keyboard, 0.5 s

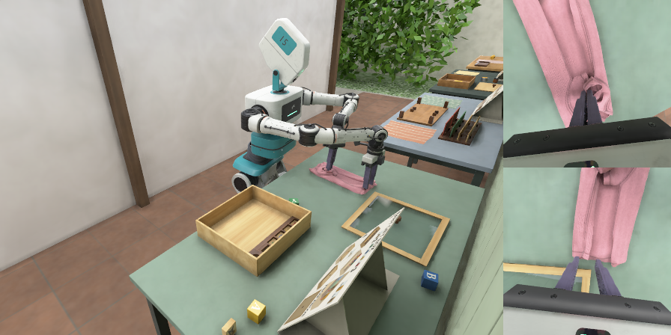R 537 754 1182, 0 100 0, 72 0 69, 40. L 395 765 1368, -15 97 -18, -78 -23 -58, 3. Base. Camera 801, -1 48 88, 100 3 0

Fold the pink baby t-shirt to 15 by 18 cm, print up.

R> a12 r19 s5 e10 l1 L> a4 r16 s1 i6 q1 l4 z23
